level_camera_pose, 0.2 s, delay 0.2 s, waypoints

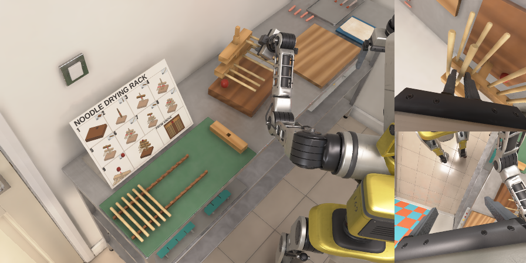R 546 809 829, 0 100 0, -99 0 17, 110. L 256 1046 1185, -27 70 67, -48 50 -72, 19. Base. Camera 1253, 0 81 59, 100 0 0
R637702457500600500401500517110 L564762546473570567452550428019 B500500500

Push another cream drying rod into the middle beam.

L563761546475570566452550428019
